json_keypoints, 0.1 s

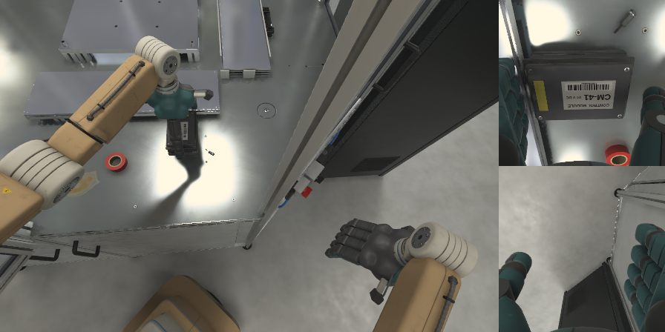R 662 -241 67, 0 0 -100, 0 100 0, 133, tips 0 -82 181, 43 77 184, 14 77 184, -14 77 184, -43 77 184. L 628 429 74, -1 -1 -100, -71 -71 2, 156, tips 0 97 180, 43 -93 183, 14 -93 183, -14 -93 183, -43 -93 183. Camera 399 15 745, 36 21 -91, 64 -77 8
{"right": {"points": [662.7, -240.9, 187.2, 662.5, -317.7, 67.4, 662.2, -164.8, 67.0], "thumb": [0.0, -82.0, 181.1], "index": [42.7, 76.6, 184.1], "middle": [14.2, 76.6, 184.1], "ring": [-14.2, 76.6, 184.1], "little": [-42.7, 76.6, 184.1]}, "left": {"points": [629.4, 430.2, 193.5, 565.4, 366.6, 75.0, 690.3, 491.1, 72.1], "thumb": [0.0, 96.6, 180.2], "index": [42.7, -93.4, 183.4], "middle": [14.2, -93.4, 183.4], "ring": [-14.2, -93.4, 183.4], "little": [-42.7, -93.4, 183.4]}}

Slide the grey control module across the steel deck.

{"right": {"points": [662.2, -241.4, 187.3, 662.2, -311.3, 67.4, 661.9, -171.9, 67.2], "thumb": [0.0, -72.0, 180.1], "index": [42.7, 73.7, 183.1], "middle": [14.2, 73.7, 183.1], "ring": [-14.2, 73.7, 183.1], "little": [-42.7, 73.7, 183.1]}, "left": {"points": [612.5, 414.0, 193.2, 547.6, 349.3, 75.8, 672.6, 473.7, 70.6]}}
